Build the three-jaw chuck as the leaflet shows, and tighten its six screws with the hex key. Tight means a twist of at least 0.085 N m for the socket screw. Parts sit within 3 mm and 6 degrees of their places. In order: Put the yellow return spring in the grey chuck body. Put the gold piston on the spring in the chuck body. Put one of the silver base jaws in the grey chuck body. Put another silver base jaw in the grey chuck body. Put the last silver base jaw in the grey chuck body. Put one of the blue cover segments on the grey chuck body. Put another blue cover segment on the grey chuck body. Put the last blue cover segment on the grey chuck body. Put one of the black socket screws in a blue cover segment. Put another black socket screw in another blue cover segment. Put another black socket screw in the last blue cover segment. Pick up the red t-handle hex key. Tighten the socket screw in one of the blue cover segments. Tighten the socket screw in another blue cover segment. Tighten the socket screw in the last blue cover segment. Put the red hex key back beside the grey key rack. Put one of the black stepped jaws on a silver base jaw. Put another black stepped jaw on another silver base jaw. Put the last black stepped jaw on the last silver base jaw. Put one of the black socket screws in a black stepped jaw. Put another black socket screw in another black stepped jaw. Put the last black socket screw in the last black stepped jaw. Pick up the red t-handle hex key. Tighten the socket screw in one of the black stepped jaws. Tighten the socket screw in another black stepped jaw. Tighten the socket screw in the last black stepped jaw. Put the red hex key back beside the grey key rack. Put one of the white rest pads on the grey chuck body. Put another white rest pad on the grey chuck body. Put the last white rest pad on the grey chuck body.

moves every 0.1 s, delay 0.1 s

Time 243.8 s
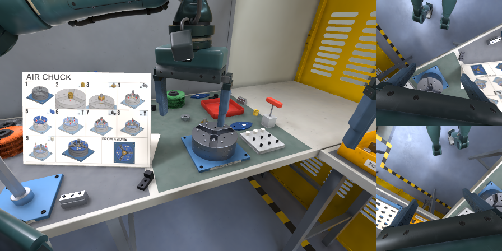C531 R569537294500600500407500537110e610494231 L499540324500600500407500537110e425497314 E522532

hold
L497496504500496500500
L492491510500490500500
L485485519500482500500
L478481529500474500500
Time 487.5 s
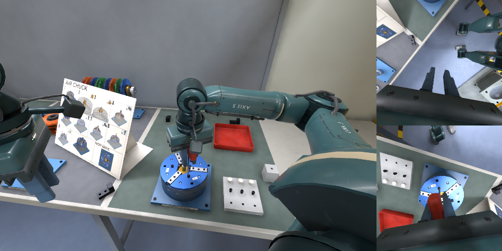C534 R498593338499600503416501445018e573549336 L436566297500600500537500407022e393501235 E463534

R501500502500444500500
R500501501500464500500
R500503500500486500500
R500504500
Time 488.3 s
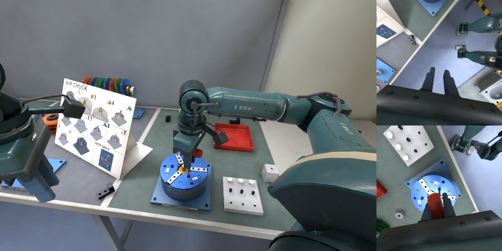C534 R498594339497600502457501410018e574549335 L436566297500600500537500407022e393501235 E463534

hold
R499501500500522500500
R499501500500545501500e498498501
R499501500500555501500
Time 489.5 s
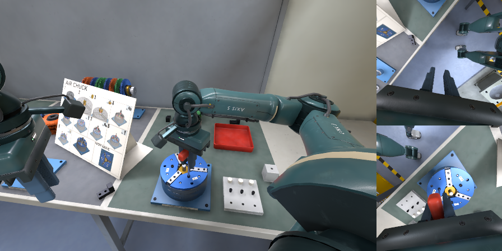C534 R497595339504600502431501572018e570550337 L436566297500600500537500407022e393501236 E463534

R499501502500557501500
R499501502501556501500
R499501502501556500500
R499501502501556500500
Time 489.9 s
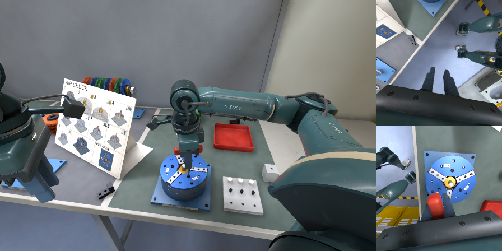C534 R497595339505600499505501600018e569551338 L436566297500600500537500407022e393501236 E463534

R500501502501556501500
R500501502501555501500
R500501502500556501500
R500501501500557501500
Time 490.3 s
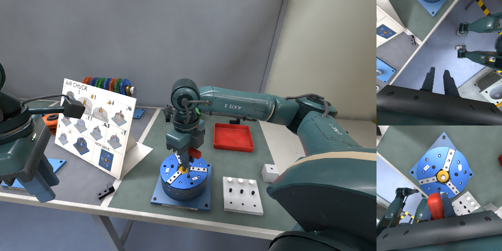C534 R497595340504600497569500573018e569551337 L436566297500600500537500407022e393501236 E463534

R501501501501557501500
R501501501501556501500
R500501501500556500500e507498498
R500501501500555500500
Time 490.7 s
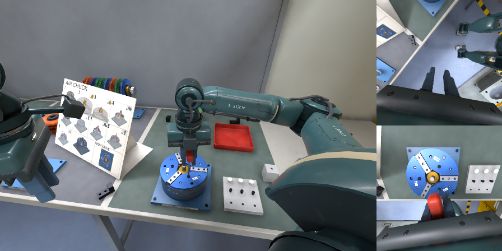C534 R498595340500600496599499490018e571552336 L436566297500600500537500407022e393501236 E463534

R500501500501557500500
R501501500501556501500
R501500500501552501500
R500499500500533501500
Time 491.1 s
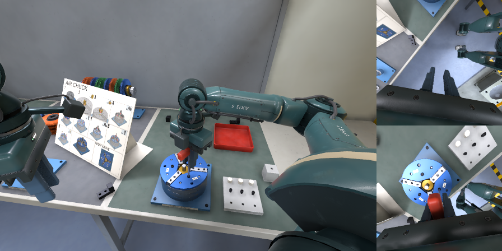C534 R498595340498600497569500427018e573551336 L436566297500600500537500407022e393501236 E463534

R500497501500513500500
R500496501
R499495501501496500500
R499497500501476500500
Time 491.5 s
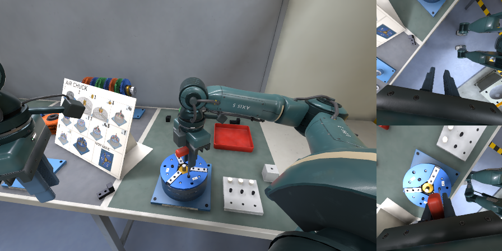C534 R498594340497600498553500415018e573551335 L436566297500600500537500407022e393501235 E463534

R499499500500453500500
R499500500500442500500
R499500500500440500500e497497502
R499500500500439499500
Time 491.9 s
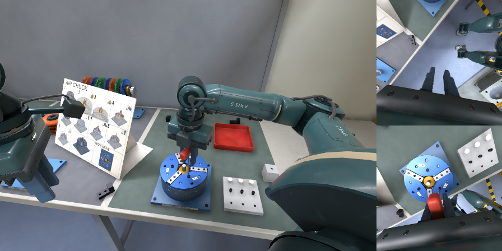C534 R498593340499600496597500476018e572551336 L436566297500600500537500407022e393501235 E463534

R499500500500439499500
R499500500500440500500
R499500500500439500500
R499500499501440500500
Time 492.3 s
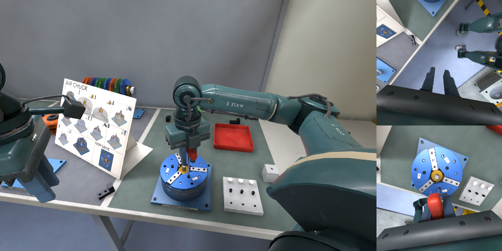C534 R497593340502600496586500550018e570551337 L436566297500600500537500407022e393501235 E463534

R499500499501439500500
R500500499500439500500
R500500498500439499500
R500500498500439499500e499495501
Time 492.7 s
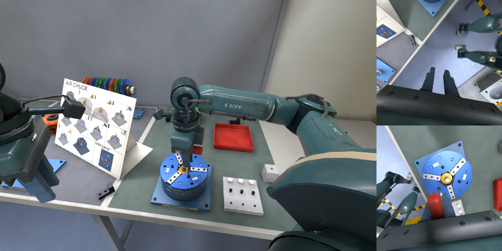C534 R497593339504600500505500600018e569551337 L436566297500600500537500407022e393501235 E463534

R500499499500439499500
R501499500500440500500
R501500499500439500500
R501500499500439500500
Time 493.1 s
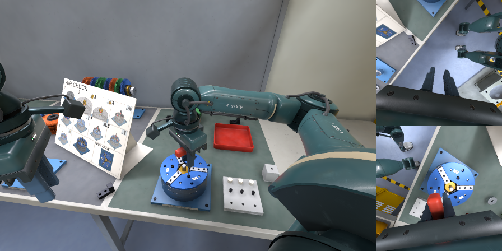C534 R497593339503600503426500567018e570550337 L436566297500600500537500407022e393501235 E463534

R501500499500440499500
R501500500500439499500
R502500500500439499500
R502500500500439500500
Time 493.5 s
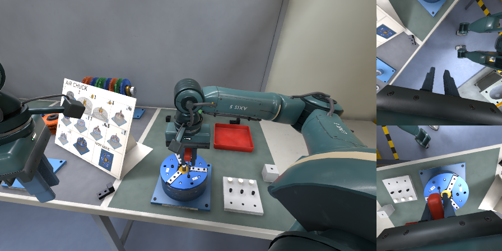C534 R498593339500600504401501486018e572550336 L436566297500600500537500407022e393501235 E463534

R501500500500439500500
R500500501500440499500e504495499
R501500502500444499500
R501501501500463500500
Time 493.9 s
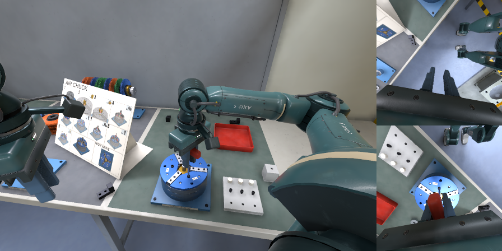C534 R498593339498600502446501416018e574548335 L436566297500600500537500407022e393501235 E463534

R500503500500486500500
R500504500
R499504500
hold
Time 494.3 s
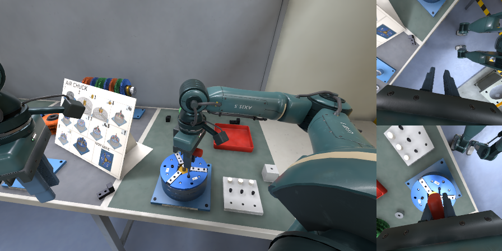C534 R498594339497600501457500410018e574549335 L436566297500600500537500407022e393501236 E463534

hold
hold
R500501500501522501500
R499501500501545501500
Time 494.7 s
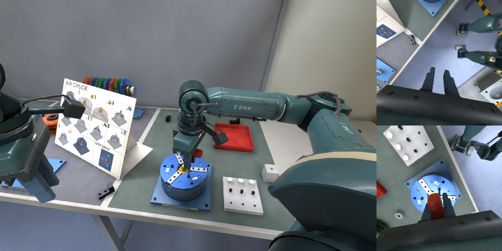C534 R498595339498600502447500415018e574549335 L436566297500600500537500407022e393501236 E463534

R499501500500556500500
R499501500500556500500
R499501500500556501500
R499501501500557501500
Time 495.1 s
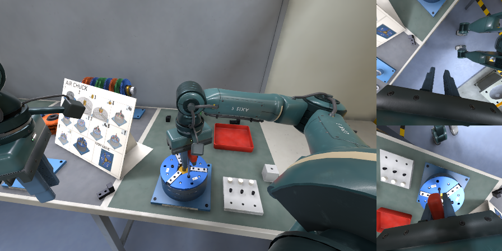C534 R498595338500600504405501469018e572550336 L436566297500600500537500407022e393501236 E463534

R498501501500557501500
R498501501501555500500e496498503
R499501501501556500500
R499501502500556501500
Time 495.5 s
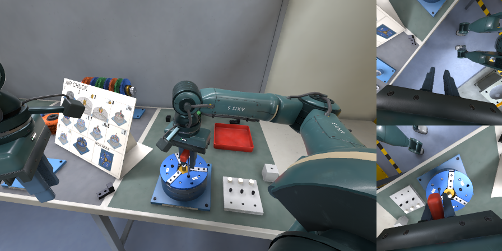C534 R497594339503600503412501548018e570550337 L436566297500600500537500407022e393500236 E463534

R499501502500557501500
R499501502501557501500
R499501502501556500500
R500501502501555501500
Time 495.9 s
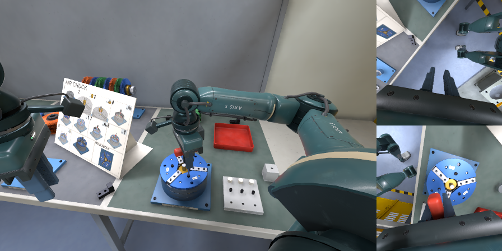C534 R497594339505600500485501599018e569551338 L436566297500600500537500407022e393500235 E463534

R500501502501556501500
R500501502500556501500
R500501502500556500500
R500501502500557500500
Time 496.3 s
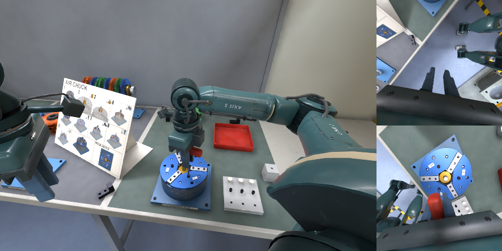C534 R497594339504600497561500579018e569551337 L436566297500600500537500407022e393500235 E463534

R500501501501556501500
R501501501501556501500
R501501501501556501500
R501501501500557500500e505496498
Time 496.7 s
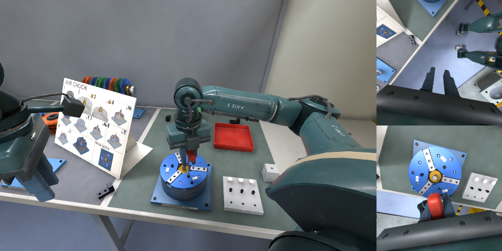C534 R498594340501600496598500519018e570552337 L436566297500600500537500407022e393500235 E463534

R500501501500556500500
R501501501500556501500
R501501500501556501500
R500501500501552500500
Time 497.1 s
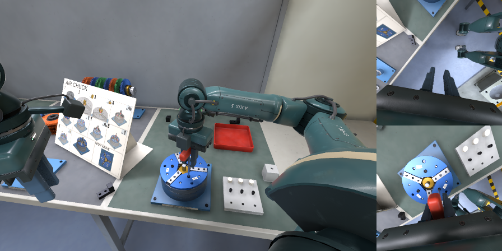C534 R498595340498600497581500442018e573551336 L436566297500600500537500407022e393501236 E463534

R500499500500533500500
R500498501500513500500
R500496501
R500494501501496500500
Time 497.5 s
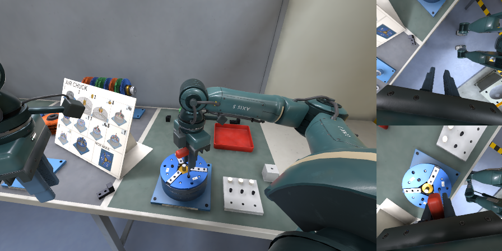C534 R498595339497600498552499415018e574552335 L436566297500600500537500407022e393500235 E463534

R499496501501476500500
R499499500500453500500
R499500500500441500500
R499500500500439500500
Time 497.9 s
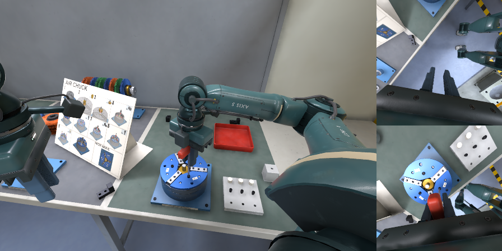C534 R498593340498600497590500456018e572552336 L436566297500600500537500407022e393500235 E463534

R499500500500440499500
R499500500501440499500
R499500500501439500500e496497502
R499500499500439500500
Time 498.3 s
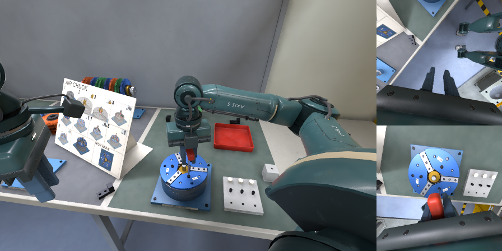C534 R497593340502600497592499540018e570552337 L436566297500600500537500407022e393500235 E463534

R499500499500439500500
R499500499500439500500
R500500499500439499500
R500500499500440499500
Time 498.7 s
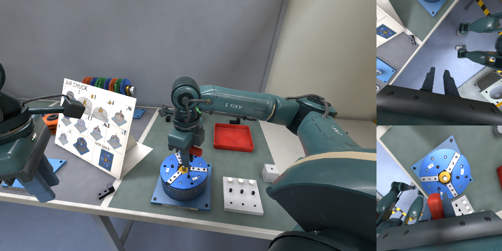C534 R497593339504600499537500593018e569552337 L436566297500600500537500407022e393501235 E463534

R500500499500439500500
R500500499500439500500
R501500499500440500500e504496499
R501500499500439499500
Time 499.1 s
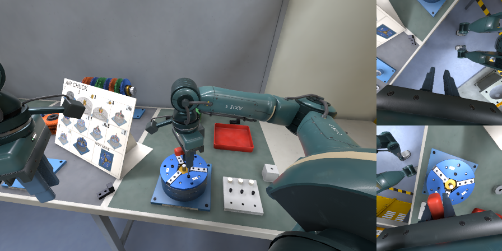C534 R497594339503600502443500582018e569551337 L436566297500600500537500407022e393501235 E463534

R501499499500439499500
R501499499500439500500
R501500500500439500500
R501500500500439500500
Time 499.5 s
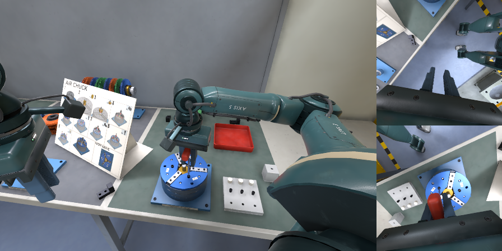C534 R498593339501600504400500508018e571550336 L436566297500600500537500407022e393501235 E463534

R501500500500440499500
R501500500500440499500e507496498
R501500501500439500500
R501500501500444500500
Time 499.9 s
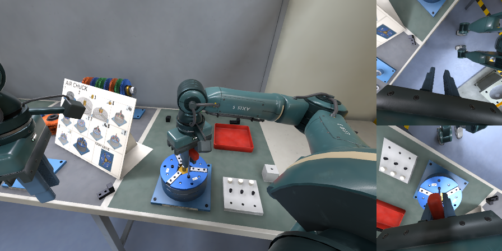C534 R498594339498600503422501437018e573550336 L436567297500600500537500407022e393501235 E463534

R501502501501463500500
R500503500501485500500
R500503500
R500504500
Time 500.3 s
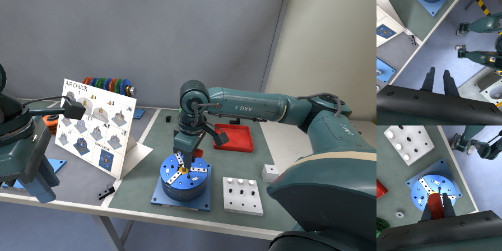C534 R498595339497600502457501410018e574550335 L436567297500600500537500407022e393501236 E463534

hold
hold
hold
R499501500500525500500
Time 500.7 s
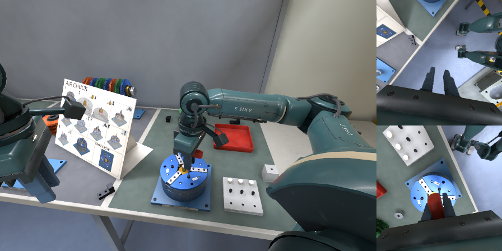C534 R498595339497600502457500410018e574550335 L436567297500600500537500407022e393501236 E463534

R499501500500549500500
R499501500500560500500
R499501500500560501500
R499501500501560501500e497500502
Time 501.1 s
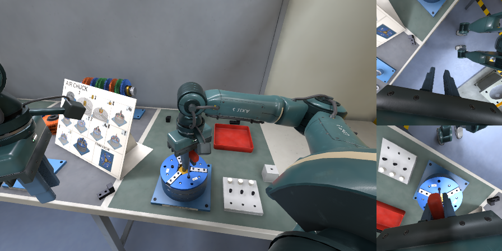C534 R498595339499600503411501455018e573551336 L436567297500600500537500407022e393501236 E463534

R499501501501560500500
R498501501500560500500
R499501501500559501500
R499501501501560501500
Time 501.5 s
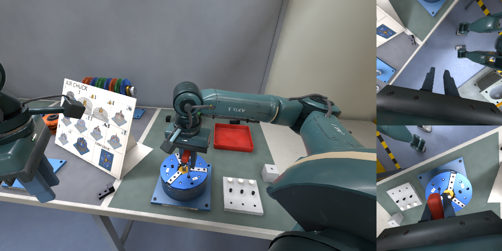C534 R497595338503600503413501549018e570551337 L436566297500600500537500407022e393501236 E463534

R499501502501560501500
R499501502500560500500
R499501502500560500500e499499501
R500501502501559501500
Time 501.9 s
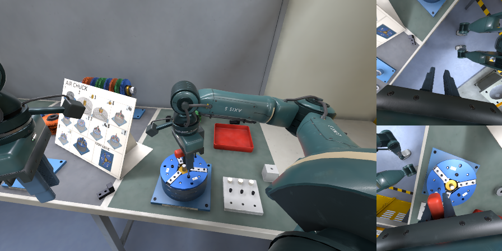C534 R497595339504600500471501596018e569552337 L436566297500600500537500407022e393501236 E463534

R500501502501560501500
R500501502500561501500
R500501502500560500500
R500501502501560500500
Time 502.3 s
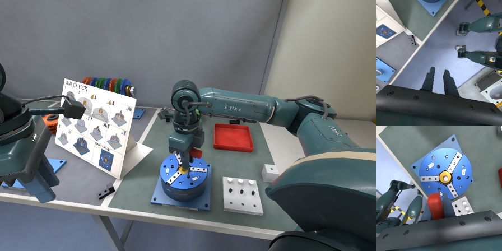C534 R497595339503600497563500578018e569553337 L436567297500600500537500407022e393501236 E463534

R500501502501560500500
R501501501501560501500
R501501501501557501500
R501501501500544501500
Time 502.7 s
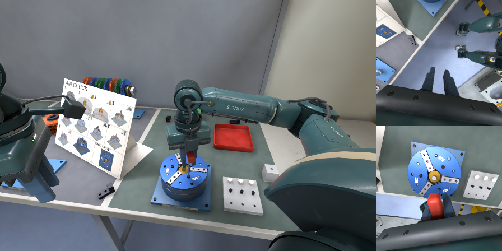C534 R498595340500600496600500503018e571553336 L436567297500600500537500407022e393501236 E463534

R500501501500528500500
R500501501501520500500
R500501501501519500500e501496500
R500501501501519500500
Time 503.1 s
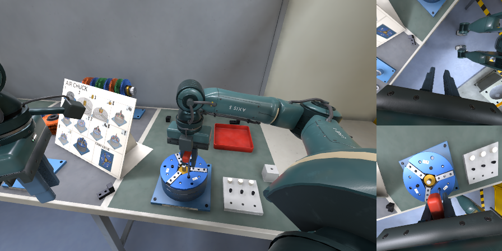C534 R498595340500600496596499472018e572554336 L436567297500600500537500407022e393501236 E463534

R500501501500519500500
R500501501500519501500
R500501501501519501500
R500501501501515501500
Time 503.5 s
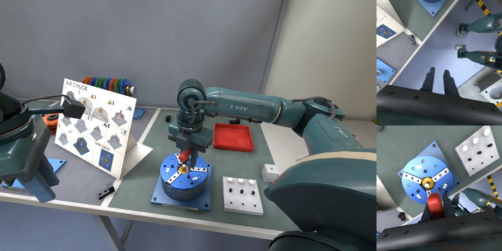C534 R498595340498600497583499444018e573552336 L436566297500600500537500407022e393501236 E463534

R500501501500510500500
R500501501500507500500
R500501501501506500500
R500501501501506501500
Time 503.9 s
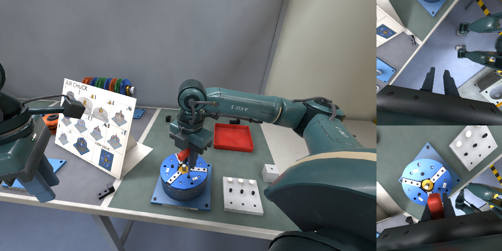C534 R498595340498600497575499434018e573552335 L436566297500600500537500407022e393501236 E463534

R500501501500507501500
R500501501500507500500
R500501501500507500500
R500500500500499500500
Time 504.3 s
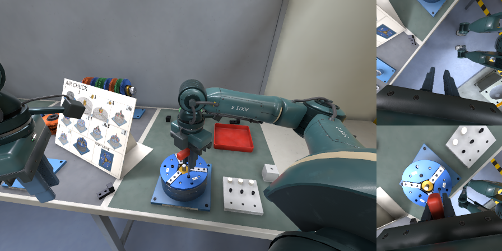C534 R498595340498600497569499427018e573553335 L436566297500600500537500407022e393501236 E463534

hold
hold
hold
hold
R500500500500495500500
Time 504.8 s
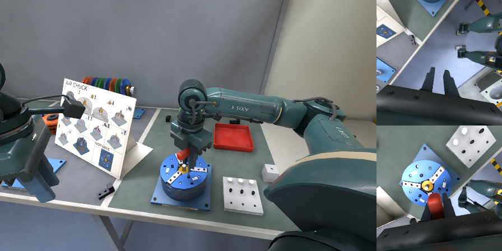C534 R498595339498600497571499430018e573553335 L436566297500600500537500407022e393501235 E463534

R500499500500492500500
R500493500500494500500
R503486501
R514481503500496500500
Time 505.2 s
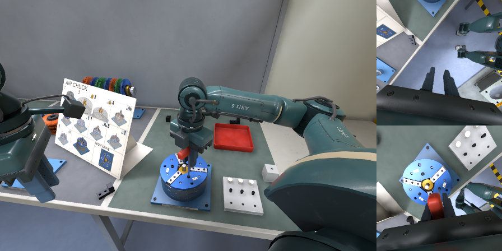C534 R498592340498600497576499435018e573552335 L436566297500600500537500407022e393501235 E463534

R528482506500493500500
R545489510500489500500
R557499512500486500500
R563503513500484500500
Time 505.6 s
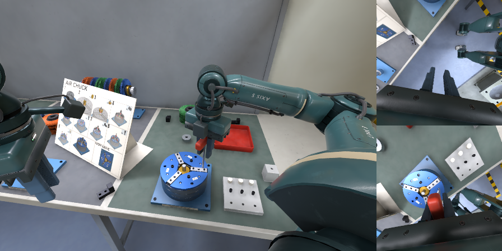C534 R512588343498600497584500445018e582548331 L436566297500600500537500407022e393501235 E463534

R563504514500484500500
R563505514500484500500
R563507514500484500500
R562509514501485500500e523477460
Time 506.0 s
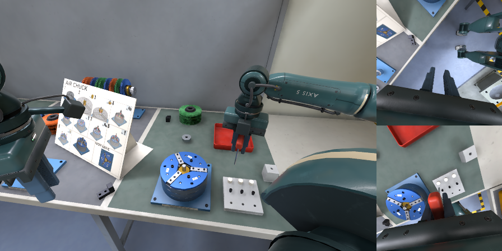C534 R542590349499600496595500468018e605534308 L436566297500600500537500407022e393501235 E463534

R561511514501486500500e518483464
R558512514500488500500e512489473
R551514512500490500500
R535517508500493500500
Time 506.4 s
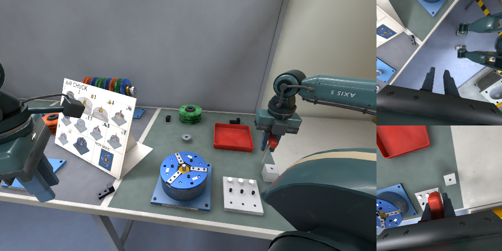C534 R564594354499600496599501483018e609529298 L436566297500600500537500407022e393501235 E463534

R518517504
R506511502
hold
hold
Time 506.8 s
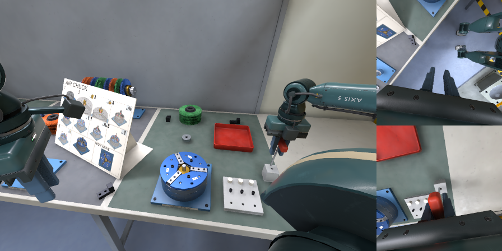C534 R572600356499600496599500488018e610527295 L436566297500600500537500407022e393501235 E463534

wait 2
R500500499
R501500498500501500500
R502501496
R502503495
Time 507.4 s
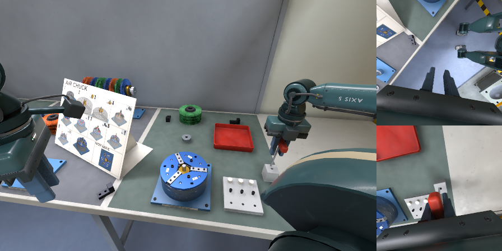C534 R572600355499600496599500487018e611527295 L436566297500600500537500407022e393501235 E463534

R501504496499501499500
R501504498
R500505499
R500506499
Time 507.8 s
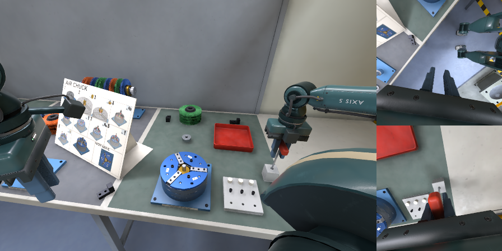C534 R572601354500600495599499486018e611527294 L436566297500600500537500407022e393501235 E463534

R500506500
R500505500
R500505500
hold
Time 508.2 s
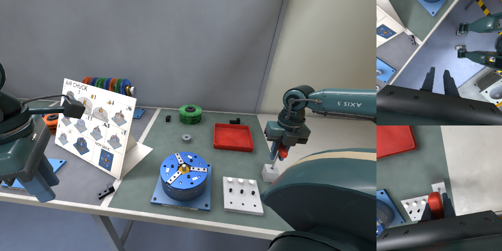C534 R572604354500600495599499486018e610527295 L436566297500600500537500407022e393501235 E463534

hold
hold
R500504500
R500509500
R500512500
